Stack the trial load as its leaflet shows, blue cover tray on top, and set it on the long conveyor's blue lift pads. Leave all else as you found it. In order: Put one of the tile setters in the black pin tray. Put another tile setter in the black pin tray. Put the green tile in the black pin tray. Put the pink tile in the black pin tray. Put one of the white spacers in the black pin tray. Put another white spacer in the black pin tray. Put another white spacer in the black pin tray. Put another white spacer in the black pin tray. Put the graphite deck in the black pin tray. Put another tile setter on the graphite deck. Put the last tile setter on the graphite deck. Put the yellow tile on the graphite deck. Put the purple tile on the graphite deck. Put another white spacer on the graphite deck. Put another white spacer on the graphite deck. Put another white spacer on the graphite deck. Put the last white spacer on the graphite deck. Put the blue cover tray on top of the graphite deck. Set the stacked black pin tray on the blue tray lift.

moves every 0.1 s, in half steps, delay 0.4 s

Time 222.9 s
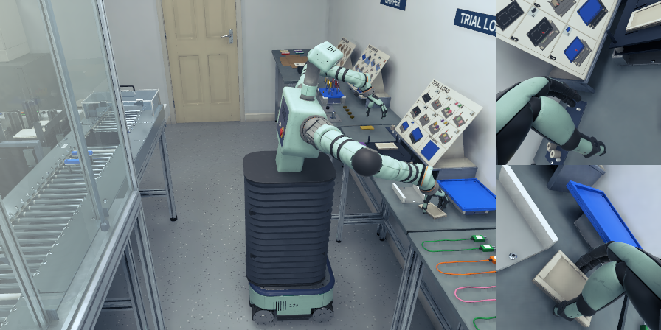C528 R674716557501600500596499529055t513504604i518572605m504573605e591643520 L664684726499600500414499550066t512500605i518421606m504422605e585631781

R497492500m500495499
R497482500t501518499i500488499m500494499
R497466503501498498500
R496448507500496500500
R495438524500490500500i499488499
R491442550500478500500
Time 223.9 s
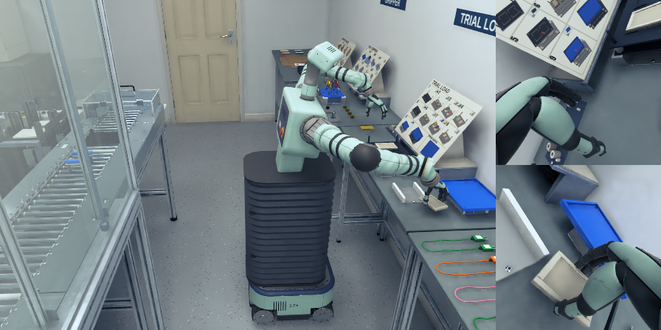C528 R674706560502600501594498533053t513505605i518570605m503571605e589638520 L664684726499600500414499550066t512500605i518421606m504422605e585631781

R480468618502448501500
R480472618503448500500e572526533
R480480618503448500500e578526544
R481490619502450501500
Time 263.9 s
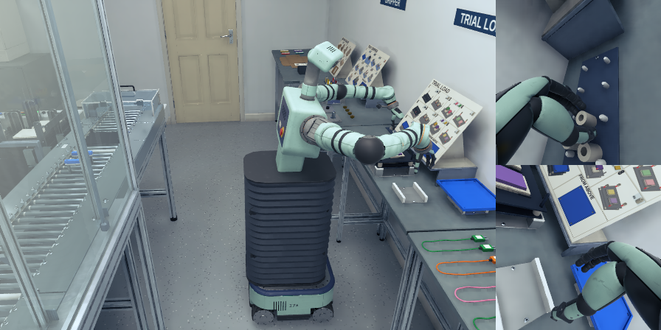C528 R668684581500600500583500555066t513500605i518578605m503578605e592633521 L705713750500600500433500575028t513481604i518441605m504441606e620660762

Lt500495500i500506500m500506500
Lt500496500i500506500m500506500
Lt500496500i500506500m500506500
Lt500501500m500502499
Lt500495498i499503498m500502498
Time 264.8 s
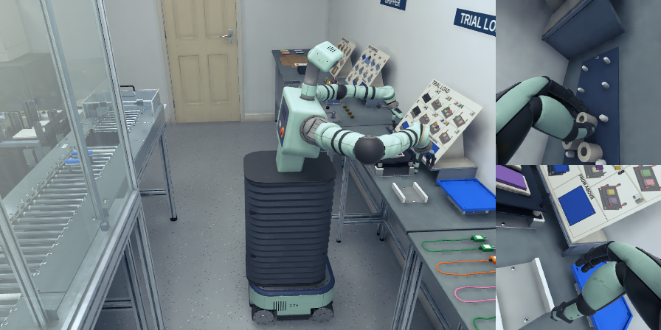C528 R668684581500600500583500555066t513500605i518578605m503578605e592633521 L706713750500600500433500575013t513476605i518450606m503450606e620660762

Lt500492498i500506498m500504498
hold
L497494500
L494486498
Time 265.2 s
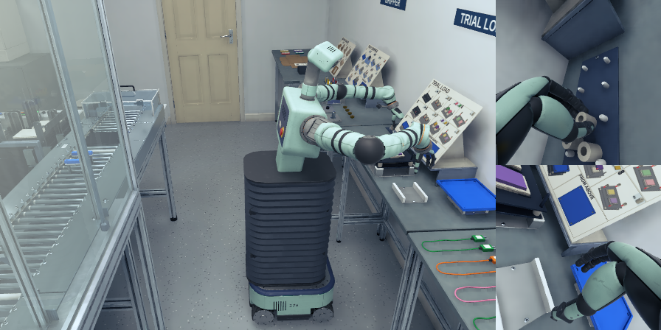C528 R668684581500600500583500555066t513500605i518578605m503578605e592633521 L706713750500600500433500575011t513473604i517450605m503449606e620660762

L489474491
L475458473500504500500
L460444455500506500500t501490497
L443438435500510500500t501488497
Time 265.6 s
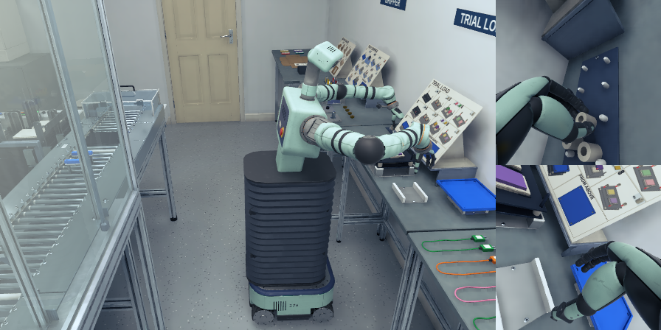C528 R668684581500600500583500555066t513500605i518578605m503578605e592633521 L705712750500600500433500575012t513474604i518450605m503450605e620660762

L429438420500512500500t501487496i499507498m501504499e460456534
L426438414499512502500t501487496e468454525
L426440412497512503500i499508497m501505498
L431444408499512502500
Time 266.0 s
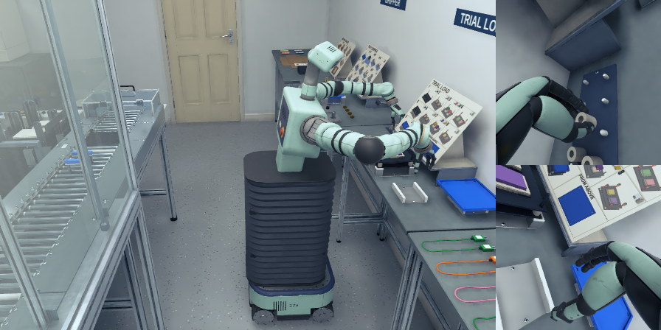C528 R668684581500600500583500555066t513500605i518578605m503578605e592633521 L701704745500600501435500576011t513474604i518451605m503450605e615655768

L442450405499514502500
L461464392497514503500
L480478382499512502500
L493486377499512502500
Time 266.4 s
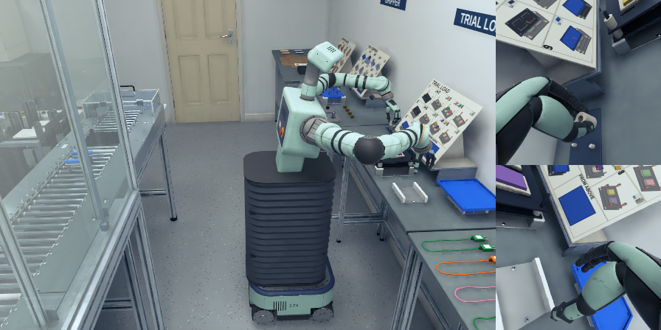C528 R668684581500600500583500555066t513500605i518578605m503578605e592633521 L686692727501600501442500581011t513473604i517450605m504449606e606645774

L498490374499512502500t500490497i500506498
L498490374498512499500t500488497i500507498m500505498e570502431
L500490375498512499500t501488496e566498425
L500490375498512499500t501487496e563500415
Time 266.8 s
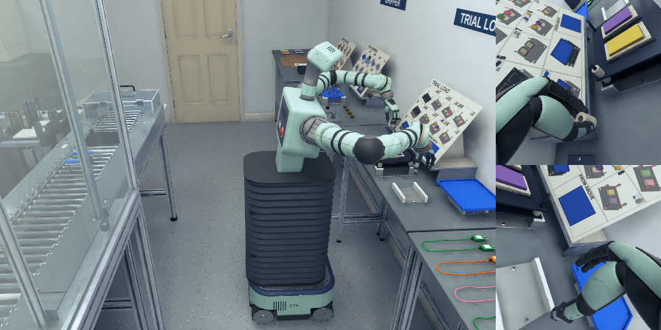C528 R668684581500600500583500555066t513500605i518578605m503578605e592633522 L677684703500600501449499586011t513473604i517450605m504449605e611642771

L500490375498512499500e557502409
L500492375498512499500e553502400
L501492377498512499500e544502398
L501494387498510499500e533504401
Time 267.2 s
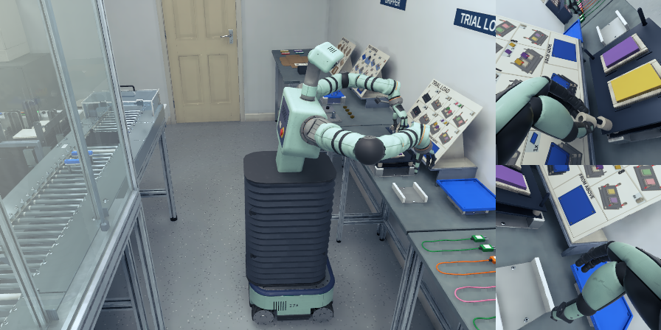C528 R668684581500600500583500555066t513500605i518578605m503578605e592633522 L678683675499600501458499591011t513473604i518450605m504449606e627642756

L499500404498508499500e522508413
L498504438497506497500e513508440
L498508469497504497500
L498502490t501490497i500506498
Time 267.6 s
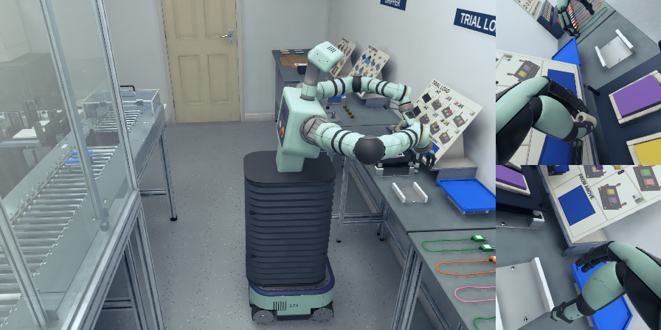C528 R668684581500600500583500555066t513500605i518578605m503578605e592633522 L678681647499600501466499594011t513473604i518450605m504449606e638642734

Lt501492497i500505498m500504498
hold
hold
hold
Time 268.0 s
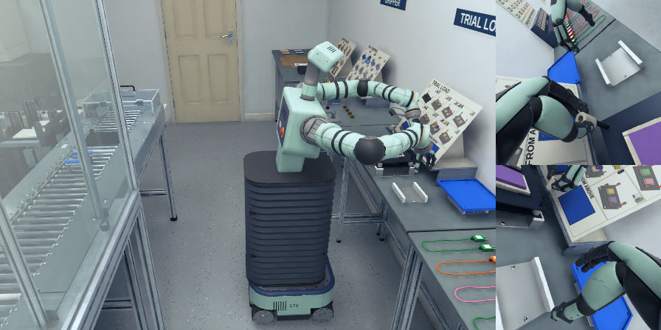C528 R668684581500600500583500555066t513500605i518578605m503578605e592633522 L678683632500600501471499596011t513473604i518450605m504449606e641643720

hold
L499498504
hold
hold
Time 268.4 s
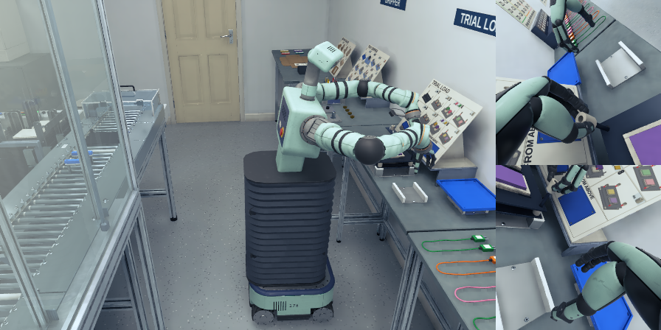C528 R668684581500600500583500555066t513500605i518578605m503578605e592633521 L678683632500600500471500596011t513474604i518451605m503450605e642643720

L497496503
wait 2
L496498502
L496502502498500499500
L496508502
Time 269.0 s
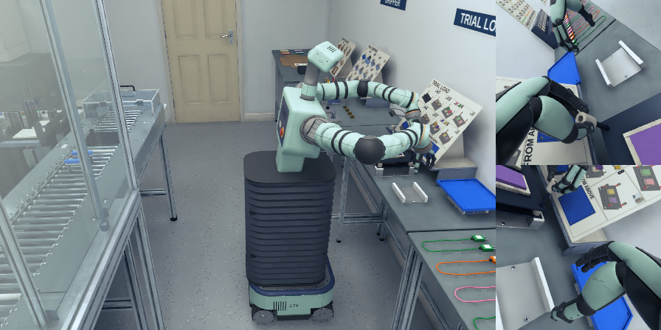C528 R668684581500600500583500555066t513500605i518578605m503578605e592633521 L679683632500600500471500596011t513474604i518451605m503450605e641643720

L496512502498500499500
L497516500
L499522502
L497532503
L497538503
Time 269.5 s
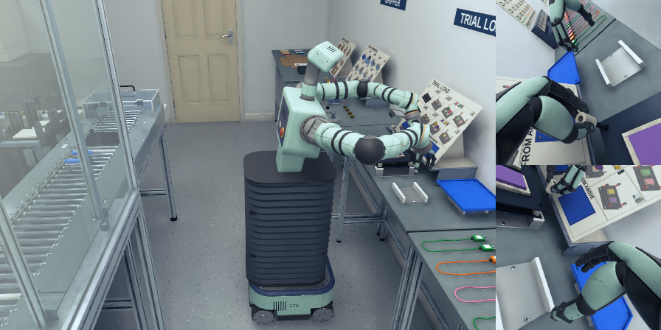C528 R668684581500600500583500555066t513500605i518578605m503578605e592633521 L678684632501600499471501596011t513474604i518451605m503450605e641644721

L497528503
L497516503
hold
hold
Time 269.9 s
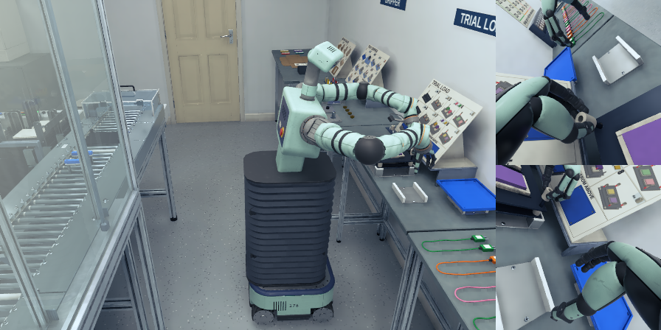C528 R668684581500600500583500555066t513500605i518578605m503578605e592633521 L678690632501600499471501596011t513474604i518450605m503449605e641648721

hold
Lt501496499i499502499m500502499
Lt500501500i500501500m500501500
Li500499500m500499500
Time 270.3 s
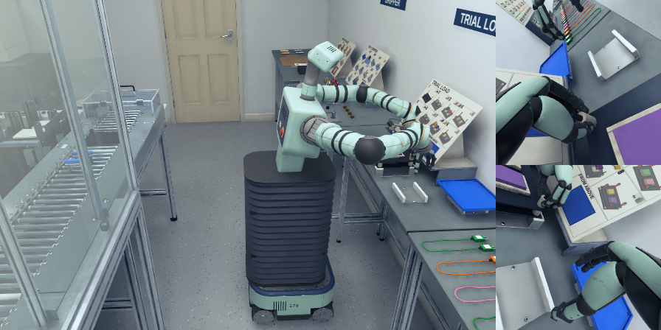C528 R668684581500600500583500555066t513500605i518578605m503578605e592633521 L678695632501600499471501596011t513474604i518450605m503449605e641650721

Lt500502500i500499500m500498500
Lt500502500i500498500m500497500
Lt500503500i500497500m500497500
Lt500504500i500494500m500494500
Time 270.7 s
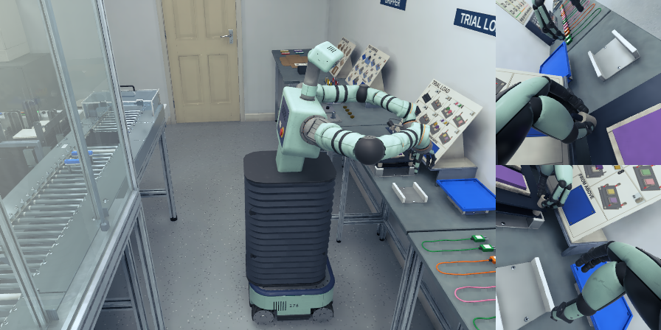C528 R668684581500600500583500555066t513500605i518578605m503578605e592633521 L678695632501600499471501596012t513474604i518450605m503449605e641650721

Li500494500
hold
hold
hold
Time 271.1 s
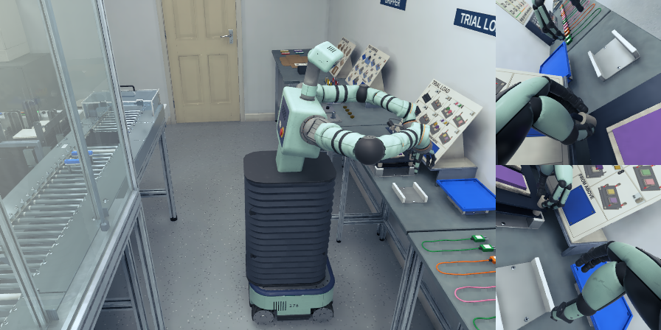C528 R668684581500600500583500555066t513500605i518578605m503578605e592633522 L678695632501600499471501596017t513477604i518448605m503446606e641650721

hold
L499492502
L499482502t500500501
L497468503
L496452507
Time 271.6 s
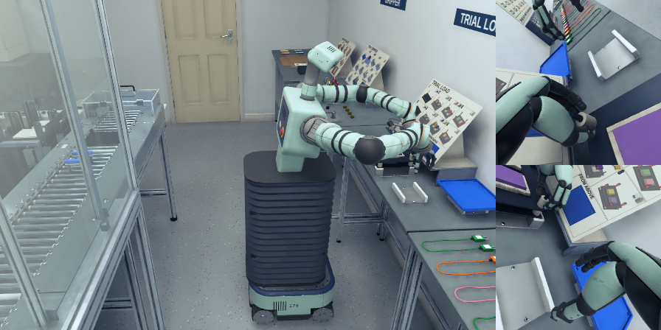C528 R668684581500600500583500555066t513500605i518578605m503578605e592633522 L678695632501600499471501596026t513480604i518442605m503441605e641650721

L497448524500498500500
L496458550500496500500
L496472578500494500500
L496486602500490500500
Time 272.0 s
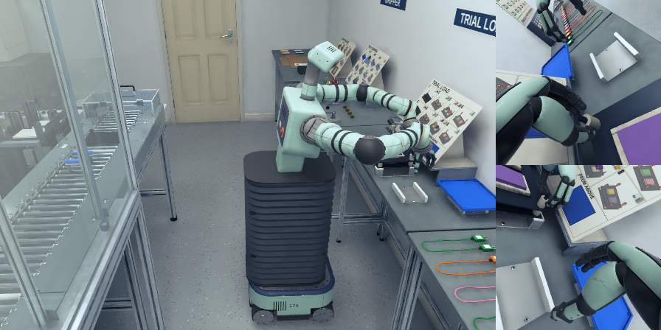C528 R668684581500600500583500555066t513500605i518578605m503578605e592633522 L679691632501600499471501596026t513480605i518442605m503441605e641649721

L497496616502490501500
L496500621502490501500
L496500621502490501500
L496500621500490503500
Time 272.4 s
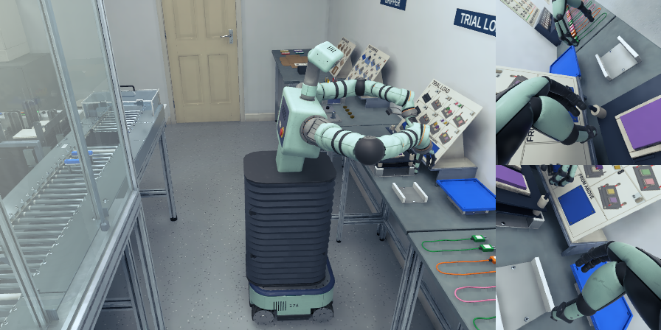C528 R668684581500600500583500555066t513500605i518578605m503578605e592633522 L678683642501600499468501595026t513480605i518442605m503441605e639644730

L497500622500490503500e442494576
L497500622502490501500
L496500621502490501500
L496500621502490501500
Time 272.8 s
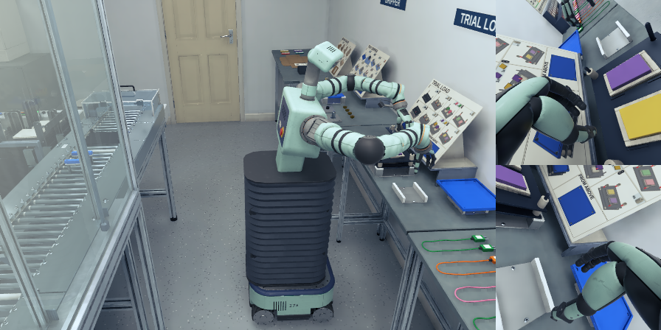C528 R668684581500600500583500555066t513500605i518578605m503578605e592633521 L678683667502600499461501592026t513480605i518442605m503441605e630644751

L501504620502488501500
L512510614502488501500
L527520606502490501500
L545532595502490501500
